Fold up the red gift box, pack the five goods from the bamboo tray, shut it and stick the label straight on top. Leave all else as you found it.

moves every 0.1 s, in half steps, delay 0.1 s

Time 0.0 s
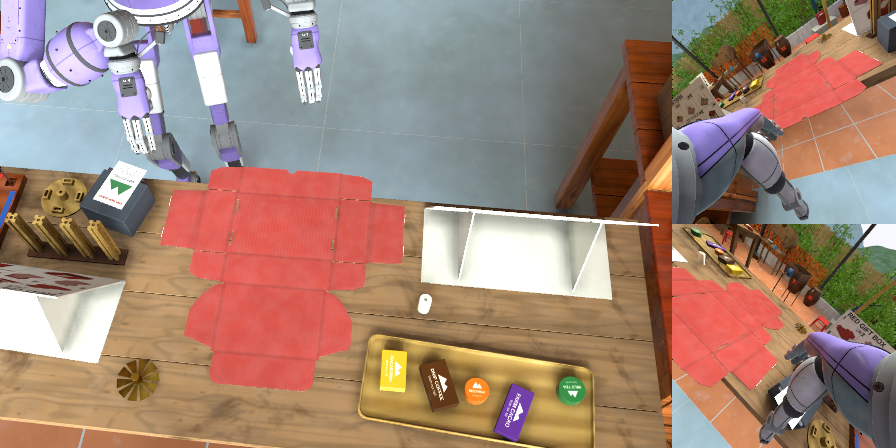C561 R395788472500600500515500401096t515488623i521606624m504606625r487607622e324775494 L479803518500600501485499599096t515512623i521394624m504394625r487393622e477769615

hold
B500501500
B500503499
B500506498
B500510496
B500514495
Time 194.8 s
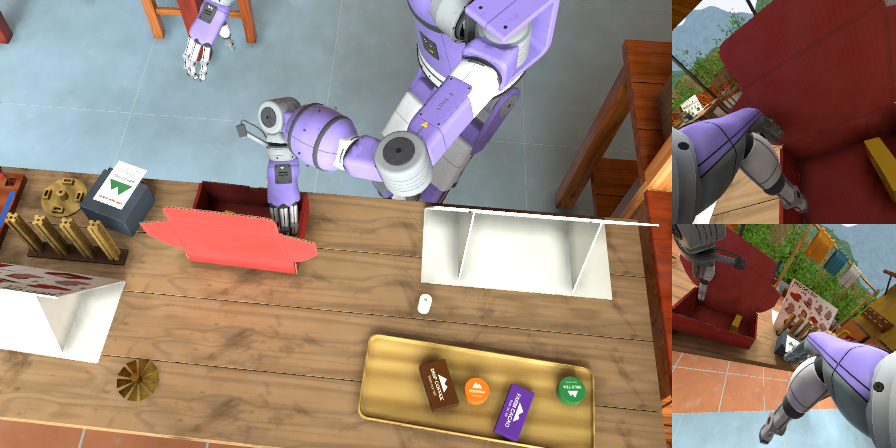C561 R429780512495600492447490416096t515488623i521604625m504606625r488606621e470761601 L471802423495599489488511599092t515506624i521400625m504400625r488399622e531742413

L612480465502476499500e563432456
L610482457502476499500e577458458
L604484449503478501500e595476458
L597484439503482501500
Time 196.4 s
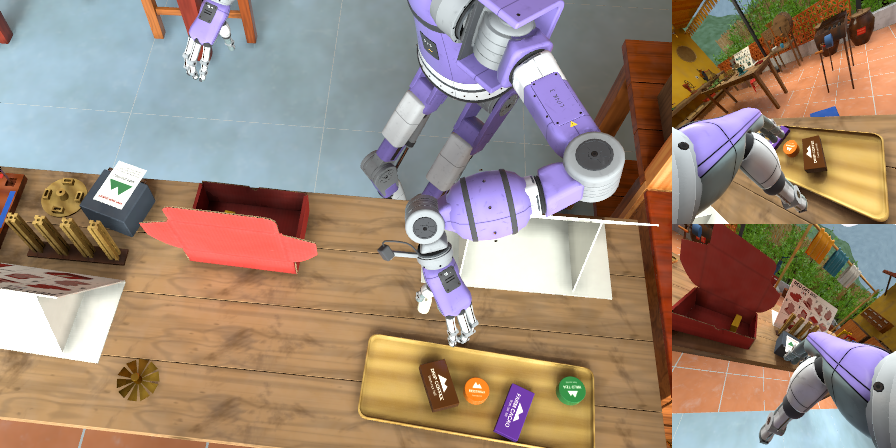C561 R429780512495600492447490416096t515488623i521604625m504606625r488606621e470760601 L548792358495600493443503582092t515506624i521400625m504400625r488399622e606726401

L570506421499486503500
L573516433497480504500
L581530443496474505500
L585550461493466508500
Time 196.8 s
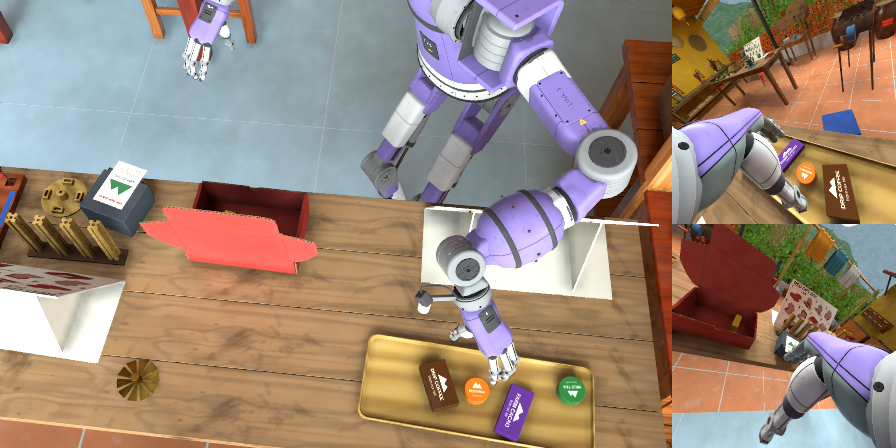C561 R429780512495600492447490416096t515488623i521604625m504606625r488606621e470760601 L564793341494600493434502575092t515506624i521400625m504400625r488399622e611727403

L585568477491458509500
L588580486489456510500
L584578493491458509500e500508500
L551546499494474505500e497502499
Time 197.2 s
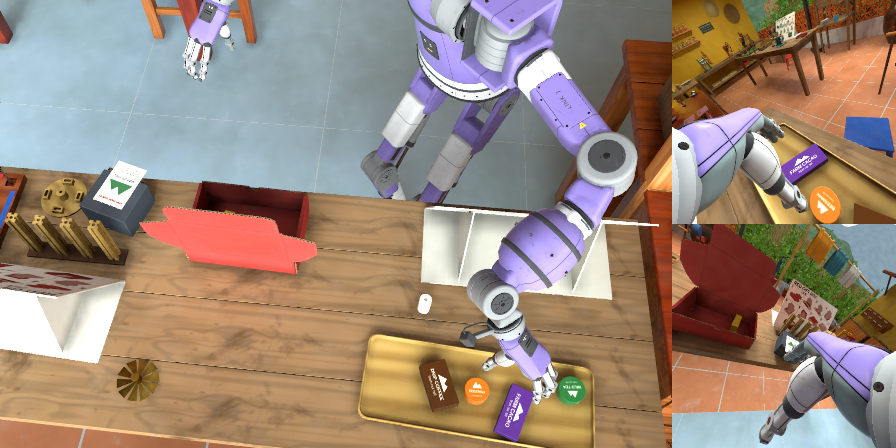C561 R429780512495600492447490416096t515488623i521604625m504606625r488606621e470760601 L583807334491598485415500553092t515506624i521400625m504400625r488399622e613730404

hold
L501502502
hold
L496504497t500497500i500503500m500503500r500503500
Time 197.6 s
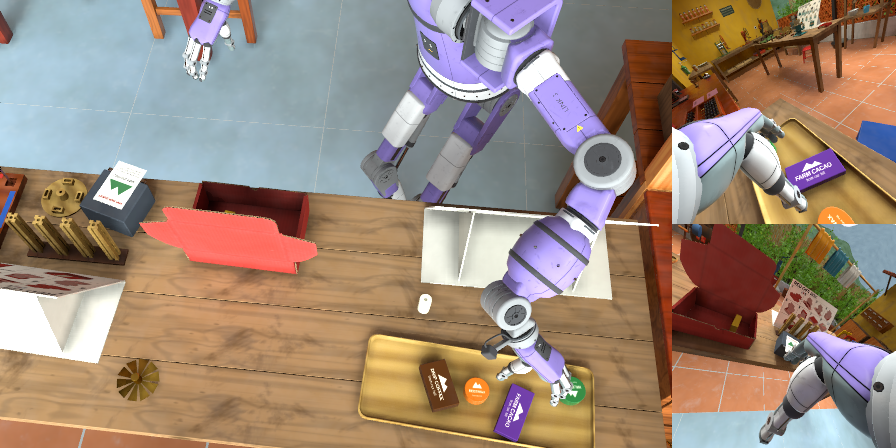C561 R429780512495600492447490416096t515488623i521604625m504606625r488606621e470760601 L590813333490598481409499542092t515506624i521400625m504400625r488399622e613731404

L488524477500502500500t500492500i500508500m500508500r500509500
L482546455500506500500t500488500i500512500m500512500r500512500
L483556457t500494500i500504500m500502500r500506500
L488552472500502500500t500493500i500504500m500502500r500505500
